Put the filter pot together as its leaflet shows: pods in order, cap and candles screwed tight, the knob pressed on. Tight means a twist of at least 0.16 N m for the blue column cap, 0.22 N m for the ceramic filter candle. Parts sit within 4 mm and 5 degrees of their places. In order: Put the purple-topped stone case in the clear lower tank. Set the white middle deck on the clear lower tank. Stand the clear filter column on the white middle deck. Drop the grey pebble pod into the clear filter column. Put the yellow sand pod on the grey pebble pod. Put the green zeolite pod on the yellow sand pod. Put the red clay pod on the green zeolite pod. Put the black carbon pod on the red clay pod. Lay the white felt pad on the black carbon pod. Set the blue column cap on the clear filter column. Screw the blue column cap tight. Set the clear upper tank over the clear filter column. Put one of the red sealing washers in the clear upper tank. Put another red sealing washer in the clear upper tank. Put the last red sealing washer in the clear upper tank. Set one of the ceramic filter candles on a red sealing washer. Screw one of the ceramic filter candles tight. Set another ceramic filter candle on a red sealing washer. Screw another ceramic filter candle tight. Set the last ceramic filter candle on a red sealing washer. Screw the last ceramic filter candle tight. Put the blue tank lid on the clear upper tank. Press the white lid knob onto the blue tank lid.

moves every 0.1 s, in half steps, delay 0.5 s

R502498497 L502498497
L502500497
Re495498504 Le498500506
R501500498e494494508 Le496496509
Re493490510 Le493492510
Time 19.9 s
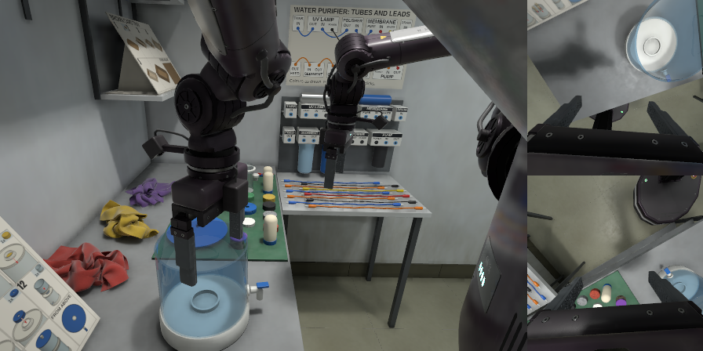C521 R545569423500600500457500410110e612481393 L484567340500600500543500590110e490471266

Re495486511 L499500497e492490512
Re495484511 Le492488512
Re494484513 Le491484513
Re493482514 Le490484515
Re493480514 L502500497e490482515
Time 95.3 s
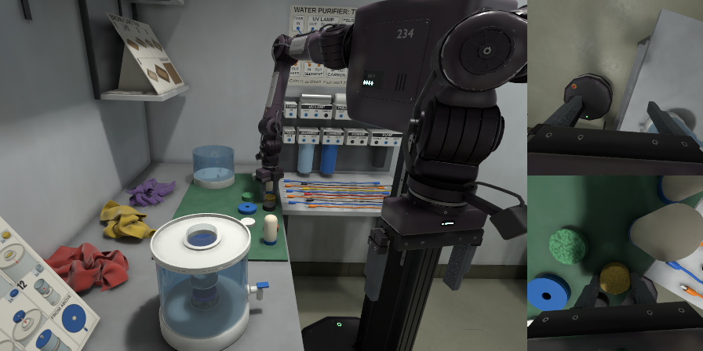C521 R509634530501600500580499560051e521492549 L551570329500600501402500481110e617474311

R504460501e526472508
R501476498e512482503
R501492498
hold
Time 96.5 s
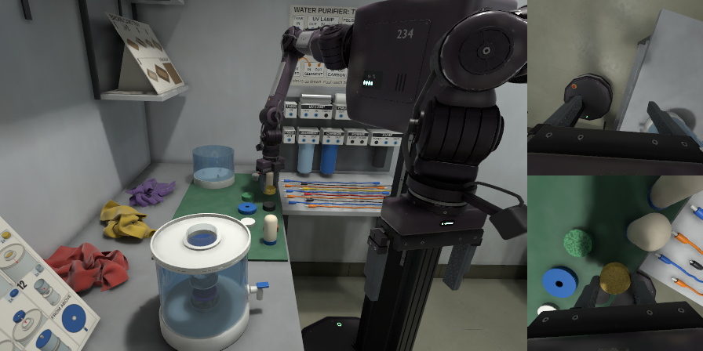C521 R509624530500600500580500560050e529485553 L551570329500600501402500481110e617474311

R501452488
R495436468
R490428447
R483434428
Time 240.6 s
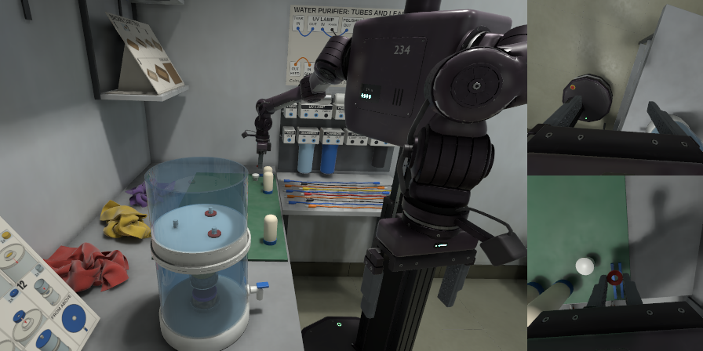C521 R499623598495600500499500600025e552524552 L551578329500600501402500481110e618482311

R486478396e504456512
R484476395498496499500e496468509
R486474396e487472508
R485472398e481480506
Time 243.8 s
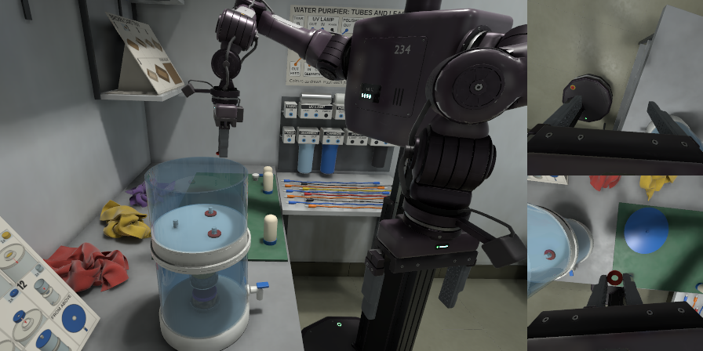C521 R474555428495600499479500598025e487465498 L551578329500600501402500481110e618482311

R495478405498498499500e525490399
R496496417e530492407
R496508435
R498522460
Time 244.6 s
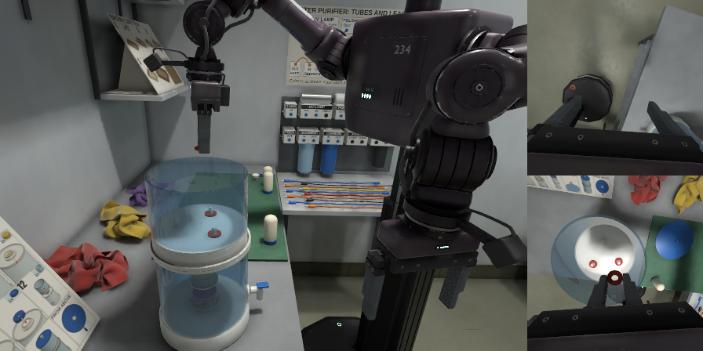C521 R471543386495600499476500597025e494457457 L551578329500600501402500481110e618482311

hold
hold
hold
R501500506
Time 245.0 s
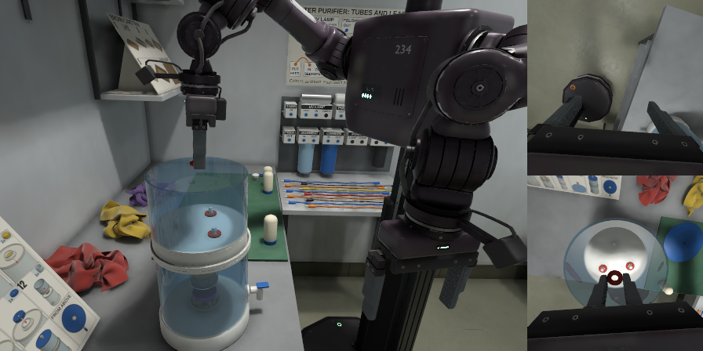C521 R470547382495600499476500597025e494459454 L551578329500600501402500481110e618482311

R500500507
hold
hold
hold
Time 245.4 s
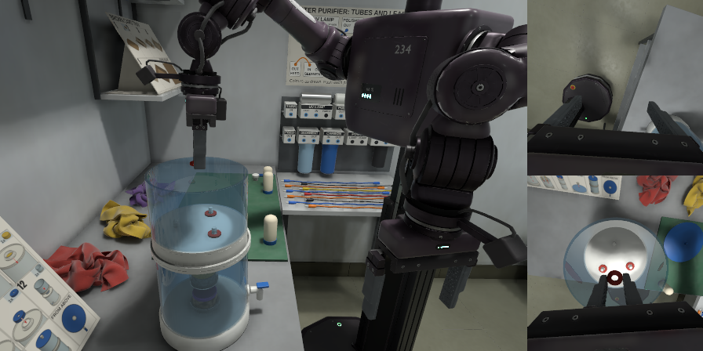C521 R470547382495600499476500597025e494459454 L551578329500600501402500481110e618482311

R487518501
R471538497
R458558491
R453570490
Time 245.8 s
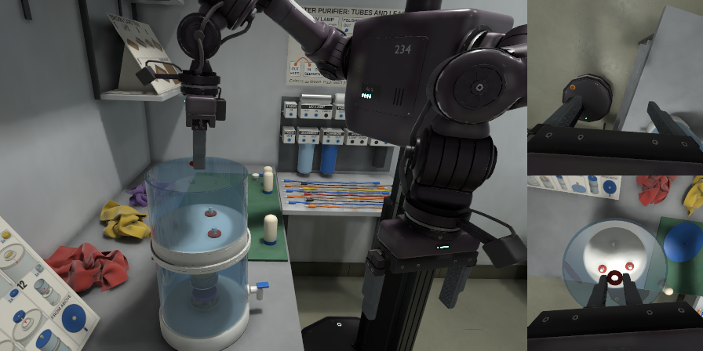C521 R470547382495600499476500597025e494459455 L551578329500600501402500481110e618482311

R466578494
R479578498
R492562502e490552483
R498542503
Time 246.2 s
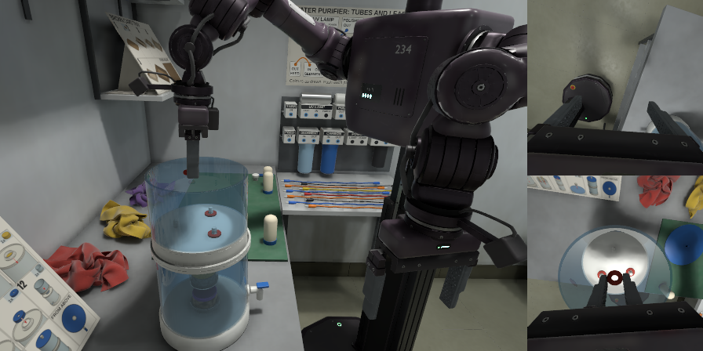C521 R465555381496600499476500597025e492465451 L551578329500600501402500481110e618482311

R501520506
R502506504
hold
hold
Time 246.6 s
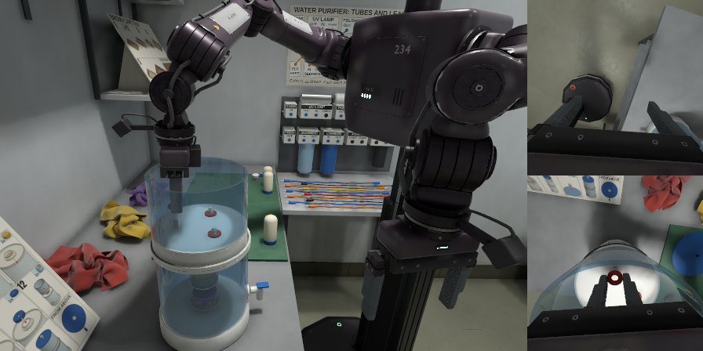C521 R459572379495600499476500597025e490476447 L551578329500600501402500481110e618482311

R502504504
R502508504
R501506503
hold
hold
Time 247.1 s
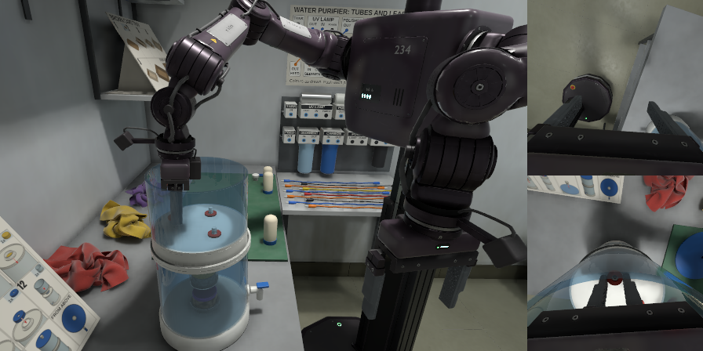C521 R459575379495600499476500597025e489478447 L551578329500600501402500481110e618482311

R502510504
R502520504500500500514
R502520504500498500509
hold
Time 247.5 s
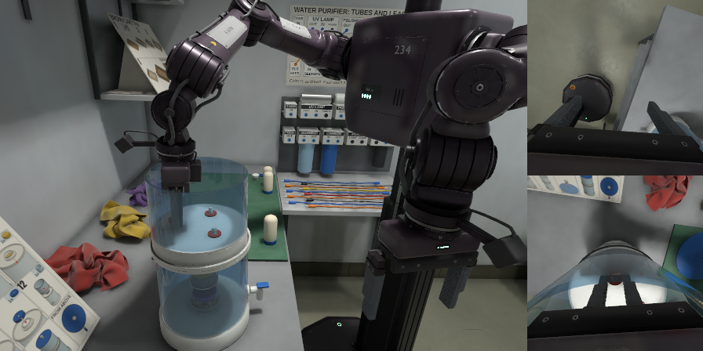C521 R459576379495600499476500597025e489479446 L551578329500600501402500481110e618482311

hold
hold
hold
hold
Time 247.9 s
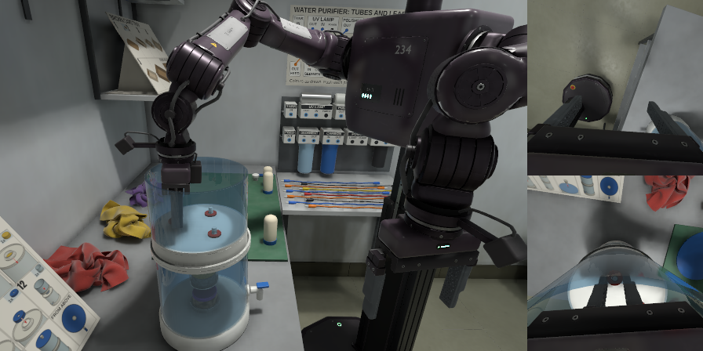C521 R459579379495600499476500597025e489480446 L552578329500600501402500481110e618482311

hold
hold
R502474504
R502446504
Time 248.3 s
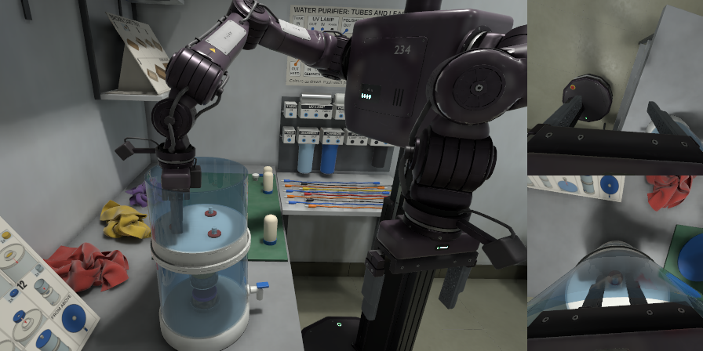C521 R459579379495600499475500597034e489480446 L551578329500600501402500481110e618482311

R501420506
R502404504
R502398504
R504402505
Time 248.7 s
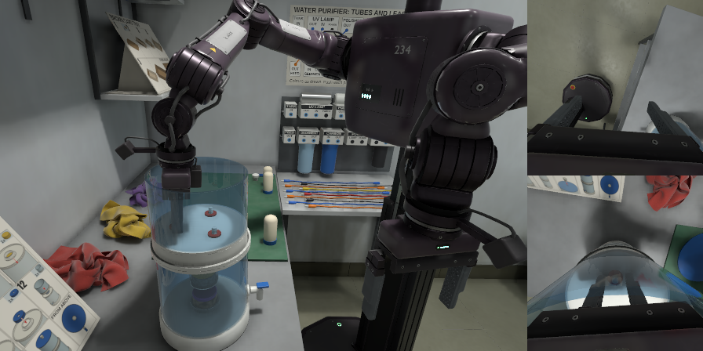C521 R459577379495600499475500597034e489479446 L551578329500600501402500481110e618482311

R507418512
R512436525
R526454551500494500500
R540468573501488498524
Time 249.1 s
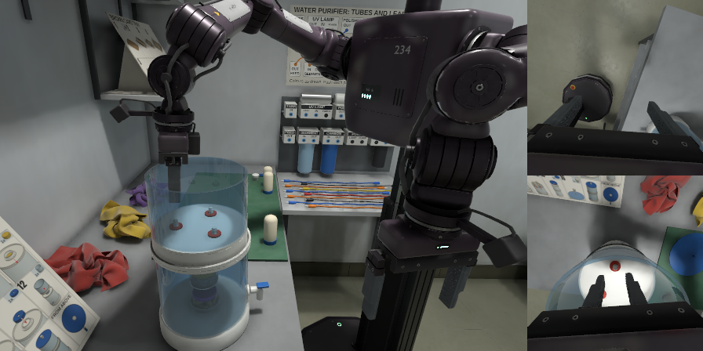C521 R459557379495600498475500597034e491469449 L551578329500600501402500481110e618482311

R549486591501480498500e488472589
R553502596501472498500e489480594
R554518595501466498500e490494590
R553530589502464497500e493504582
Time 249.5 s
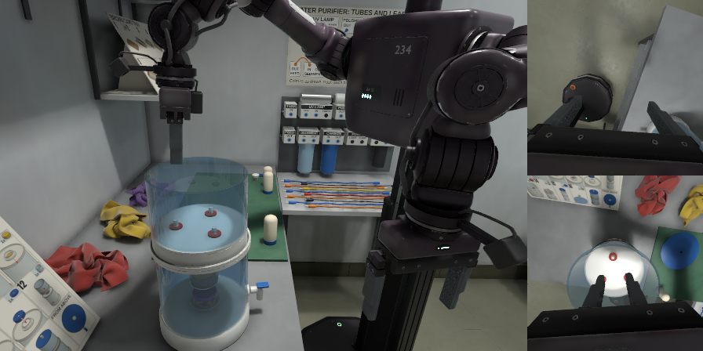C521 R462542384495600498474500596034e493460456 L551578329500600501402500481110e618482311

R551544585502462497500
R549556581502464497500
R548564576501464498500
R544570574501466498500
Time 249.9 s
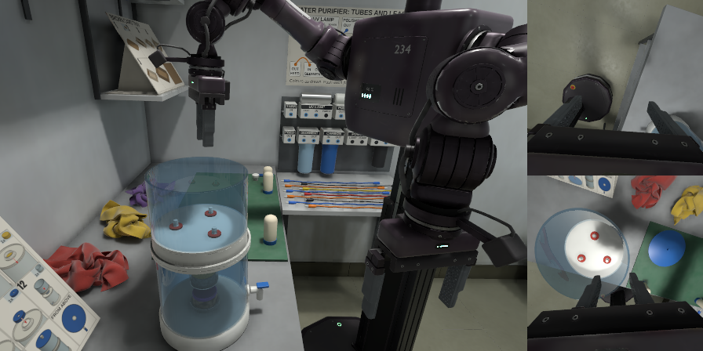C521 R473542404496600498455500589058e490455478 L551578329500600501402500481110e618482311

R543574568501468498500
R544576566502470497500e486548539
R542578563501472498500e485556536
R542580560501474498500e485566536
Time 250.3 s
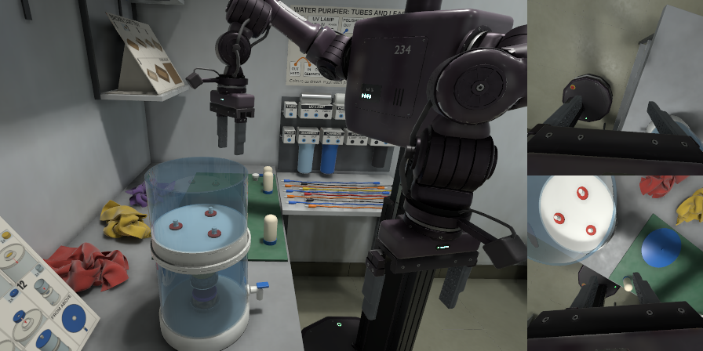C521 R484554422498600498432500573058e489460494 L551578329500600501402500481110e618482311

R544580559503478499500e485576536
R544580559502482501500e492584540
R546582558500484500500e501588542
R542584553500486500500e505580535
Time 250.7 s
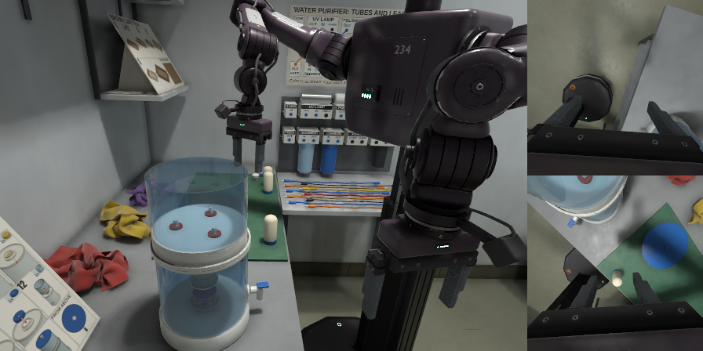C521 R493571436499600499417500555058e486470504 L551578329500600501402500481110e618482311

R536584544e507572529
R525580531e510564521
R515564520e508548513
R506544509e505532503
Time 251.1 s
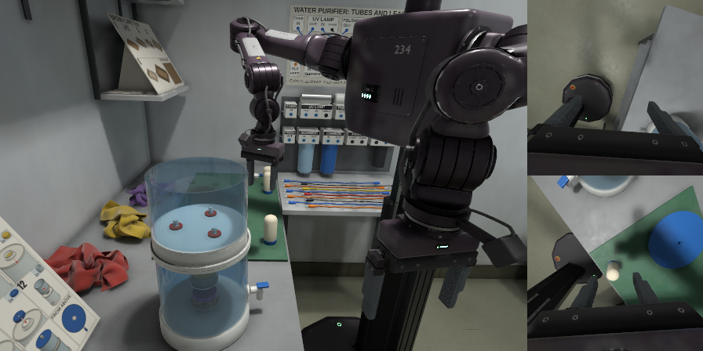C521 R503589448500600500409500542058e485488512 L551578329500600501402500481110e618482311

R503522502e501516498
R503506499
R502500501
hold
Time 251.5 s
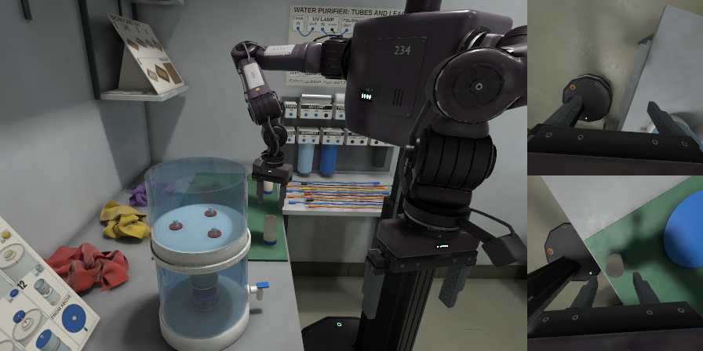C521 R509607456500600500408500539058e487502517 L551578329500600501402500481110e618482311

hold
hold
R500498500
R501498498
hold
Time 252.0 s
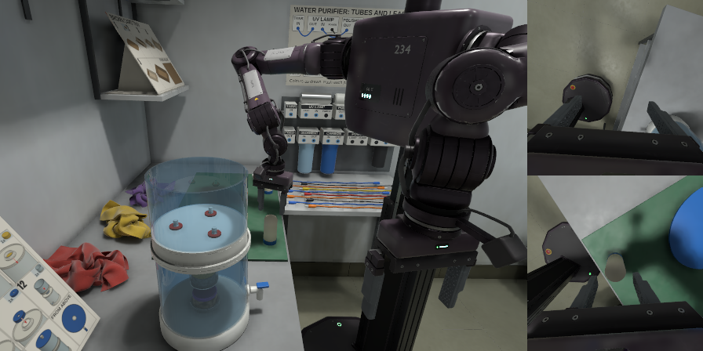C521 R509610456500600500408500539058e487504517 L551578329500600501402500481110e618482311

hold
hold
R502516501
R502536501
R502546501
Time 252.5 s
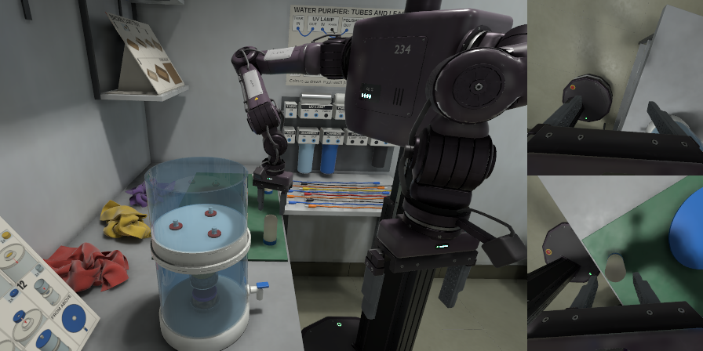C521 R509610455500600500408500539058e487504517 L551578329500600501402500481110e618482311

R501546503
R501540503
R502530501
R502516501
hold
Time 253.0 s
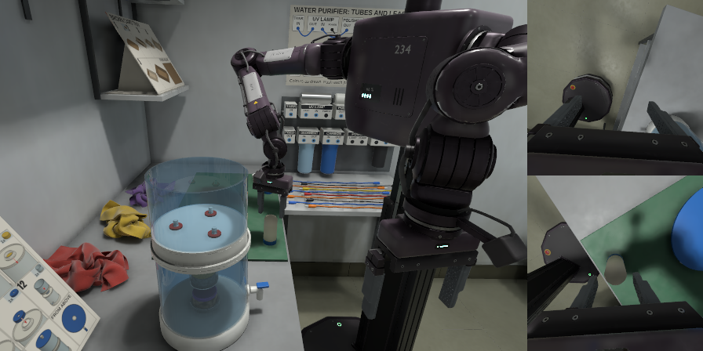C521 R509615455500600500408500539058e486507515 L551578329500600501402500481110e618482311

hold
R502498501500500500460
R502498501500500500460
R502498501500500500460
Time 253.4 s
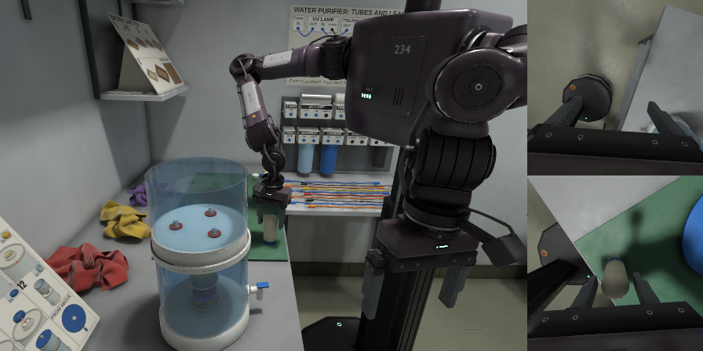C521 R509623455500600500408500539058e486510513 L551578329500600501402500481110e618482311

hold
R502500501500500500460
R502500501500500500490
R502496501500500500490
R502478501500500500490
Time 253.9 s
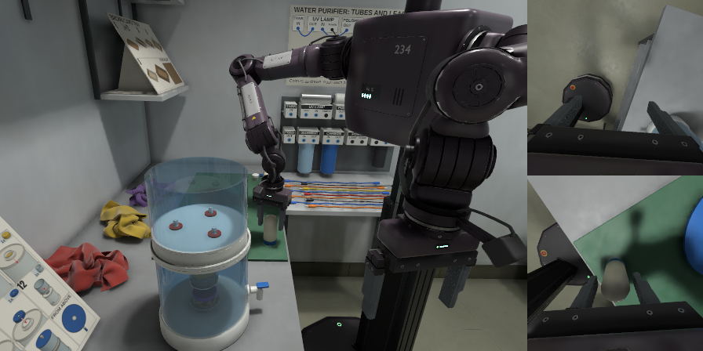C521 R509623455500600500408500539053e486510513 L551578329500600501402500481110e618482311

R500458500
R502452501
R502458501e498476506
R502476501
hold
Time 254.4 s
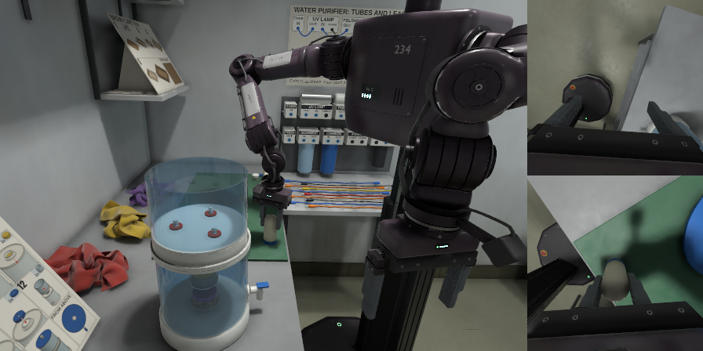C521 R509622456500600500408500539041e486510514 L551578329500600501402500481110e618482311

hold
hold
hold
hold
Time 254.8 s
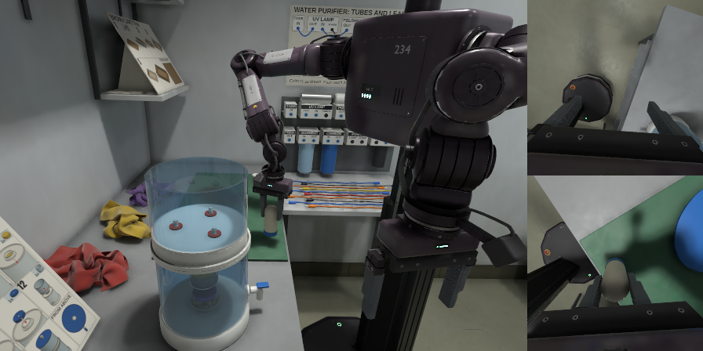C521 R509613455500600500408500539041e486505516 L551578329500600501402500481110e618482311

R502494501 L502494501
R501480503e500482500 L502482501e493480500
R501468503e500468500 L502468501e493464500
R502466501e499464497 L502464501e493462500
R502476501e498476496 L503476502e493474500
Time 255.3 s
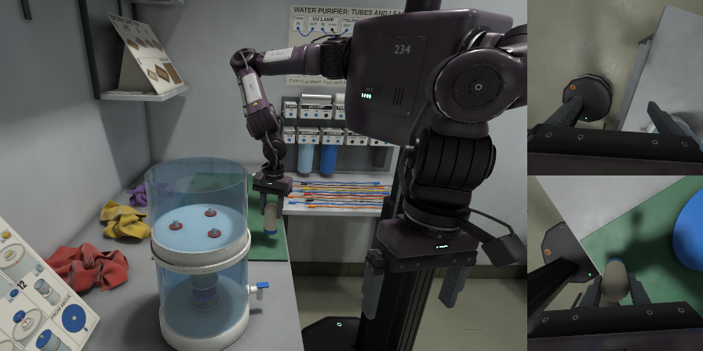C521 R509613455500600500408500539041e486505516 L551578329500600501402500481110e618482311

R502488501
hold
L502498501
hold
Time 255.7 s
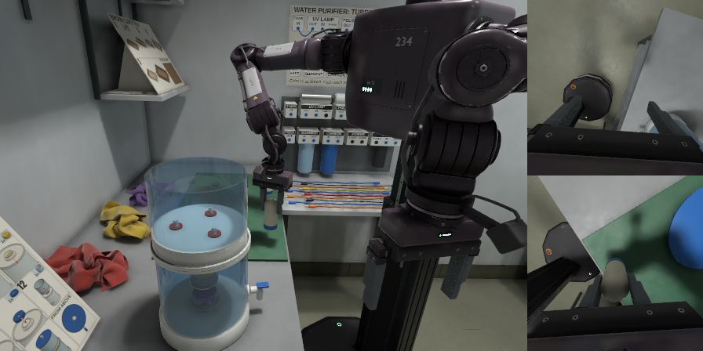C521 R509608456500600500408500539041e487500516 L551572329500600501402500481110e618476311

hold
R500474500
R498448496 L502498501
R493426486
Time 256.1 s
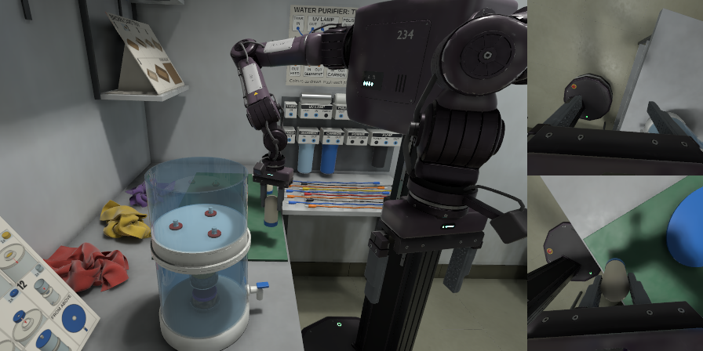C521 R509606455500600500408500539041e486499516 L551571329500600501402500481110e618475311

R487412477500498500500
R479408464500494500500
R473410455500488500500e483454464 Le496500499
R471412446502482501500e479440452
R471414444500478500500e487426445
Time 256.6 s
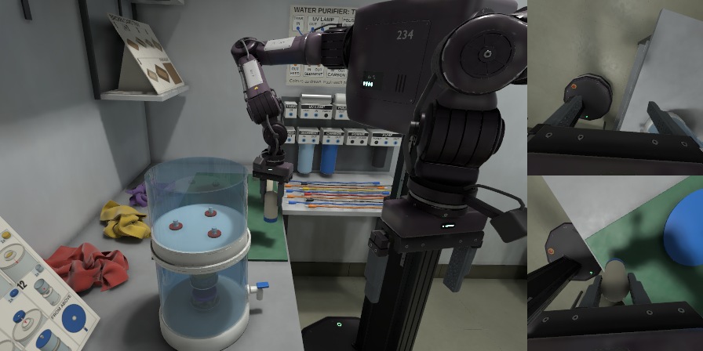C521 R508599455500600500408500539041e487495517 L551571329500600501402500481110e618475311

R473416443500474500500e496408446
R474416442500470500500e503408446
R477418445500466500500e512418447
R479422445500464500500e512432457
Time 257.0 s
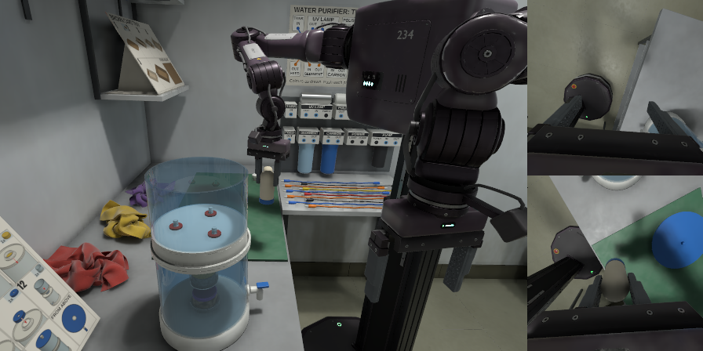C521 R503579446500600500405500533041e484484511 L551571329500600501402500481110e618475311

R480428448499464502500e515444457
R482434449499464502500e519442457
R485438451500464500500e520448456
R487442452500464500500
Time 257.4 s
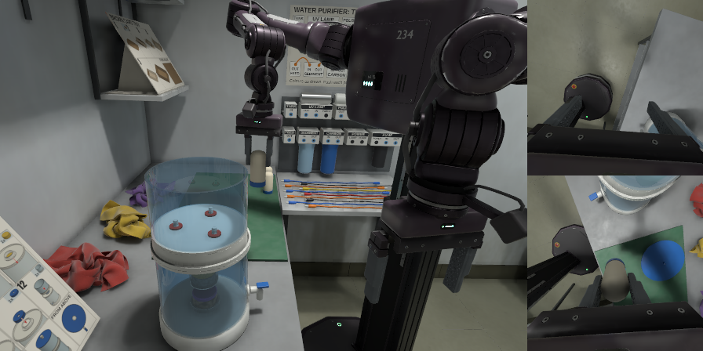C521 R496560433500600500401500512041e485465500 L551571329500600501402500481110e618475311

R487448452500464500500
R487452452500464500500
R485456451500464500500
R488462451497466501500
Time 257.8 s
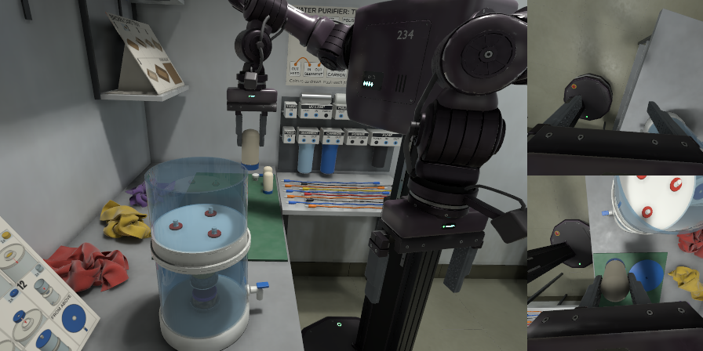C521 R492545421500600500401500484041e489452491 L551571329500600501402500481110e618475311

R488468451497466501500
R486472449500464500500
R484478445500464500500
R483482440499464502500
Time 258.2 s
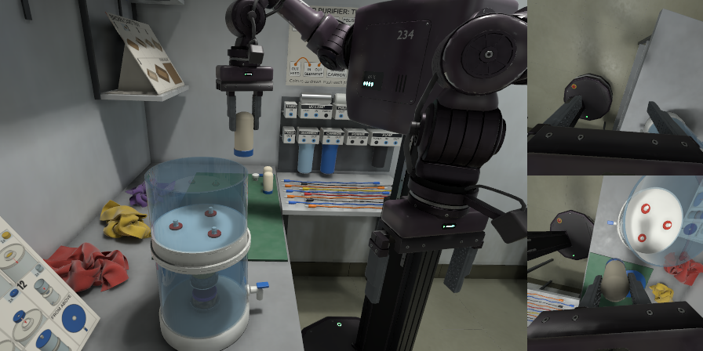C521 R488534409500600500410500457041e492446481 L551571329500600501402500481110e618475311

R482490434499464502500
R482498430500464500500
R482512430500472500500
R483526435499482502500
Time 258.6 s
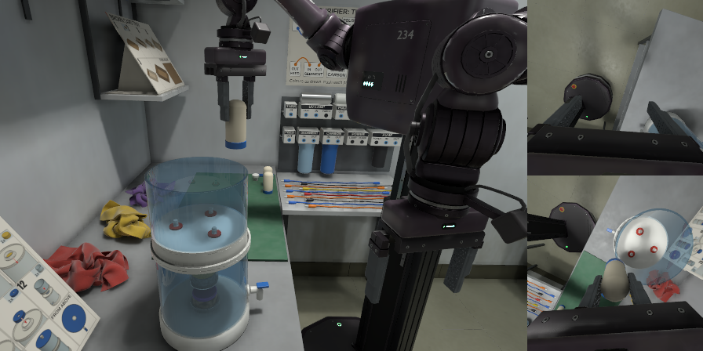C521 R485527397500600500425500434041e496443470 L551571329500600501402500481110e618475311

R489532459497490501500
R494532484
R497518501
R501504506
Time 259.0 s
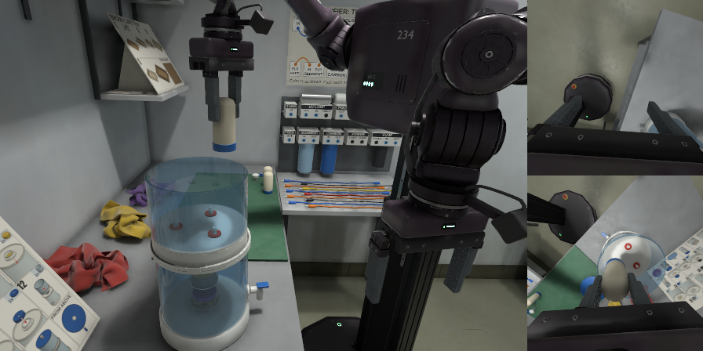C521 R481526382500600500445501416041e501444453 L551571329500600501402500481110e618475311

hold
hold
hold
hold
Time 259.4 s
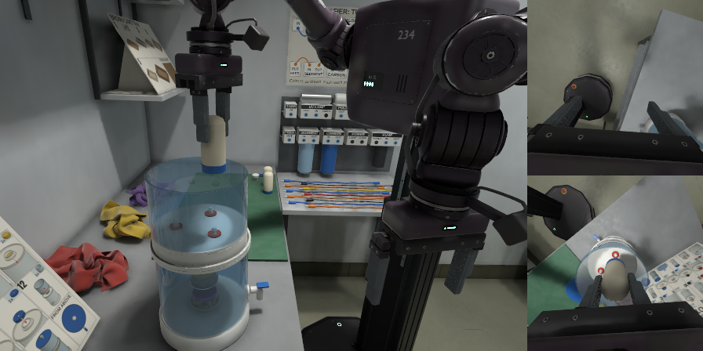C521 R478533373500600500451500413041e501448447 L551571329500600501402500481110e618475311

R500498507
hold
R501498506
hold
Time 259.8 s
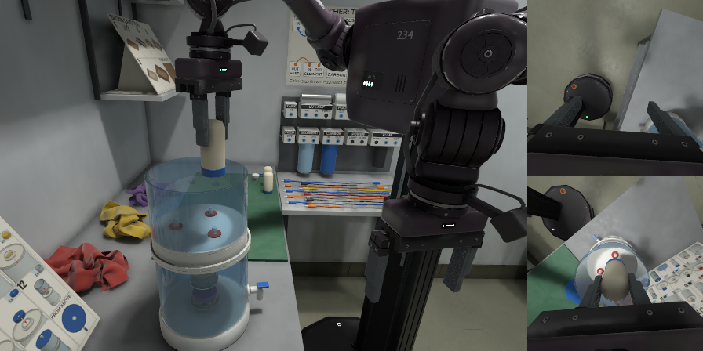C521 R479533373500600499451499413041e501448447 L551571329500600501402500481110e618475311

hold
R501520503
R499542504
R499562504
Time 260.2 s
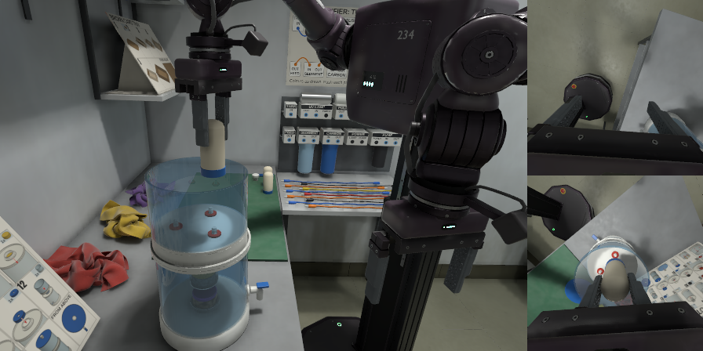C521 R478533373500600499450500413041e501448447 L551571329500600501402500481110e618475311

R499574504
R501576503
R501570503
R502554501
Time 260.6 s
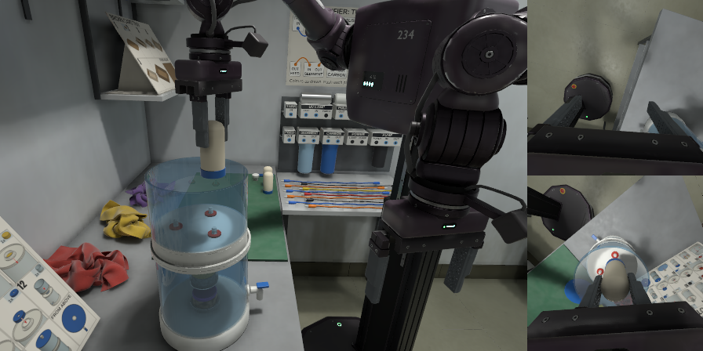C521 R478537373500600500450500413041e500451446 L551571329500600501402500481110e618475311

R502536504
R502516504
hold
hold
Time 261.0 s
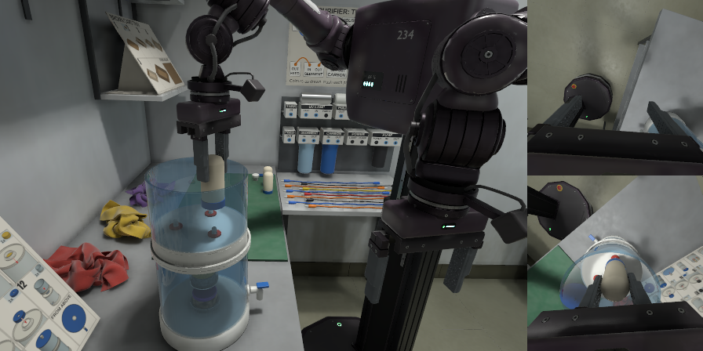C521 R478553373500600500450500413041e496459444 L551571329500600501402500481110e618475311

hold
hold
hold
R502496504
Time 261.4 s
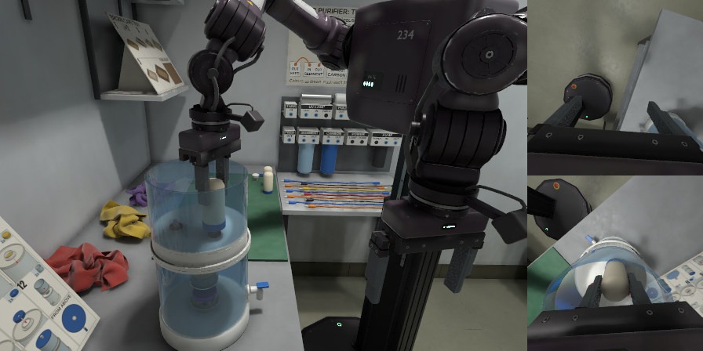C521 R478560373500600500450500413041e495462443 L551571329500600501402500481110e618475311

hold
hold
hold
R499500504
R499504504
